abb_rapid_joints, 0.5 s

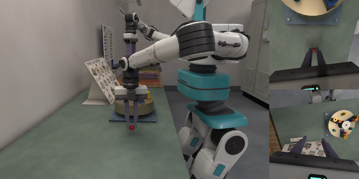R joints 119 61 -92 115 -67 105 -95, 371 -270 1082, 0 0 -100, 46 89 0, 70. L joints 95 41 -108 108 -91 75 -27, 428 175 859, 0 0 -100, -100 6 0, 19. Torso joints 353. Base. Camera 509 881 1192, -13 -96 -24, -99 14 -1
T_ROB_R: MoveAbsJ [118.6,60.8,-92.0,115.2,-67.1,104.6,-95.4], vmax, fine, tool0;
T_ROB_R: g_MoveTo 69.7;
T_ROB_L: MoveAbsJ [95.4,41.5,-107.8,108.4,-90.6,75.4,-27.0], vmax, fine, tool0;
T_ROB_L: g_MoveTo 18.6;
Set_torso [353.1];
Set_base [0.0,0.0,0.0];

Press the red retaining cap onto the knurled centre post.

T_ROB_R: MoveAbsJ [118.5,60.9,-92.0,115.2,-67.2,104.5,-95.4], vmax, fine, tool0;
T_ROB_L: MoveAbsJ [105.1,33.1,-99.8,107.8,-78.4,85.2,-27.6], vmax, fine, tool0;
T_ROB_L: g_MoveTo 0.4;
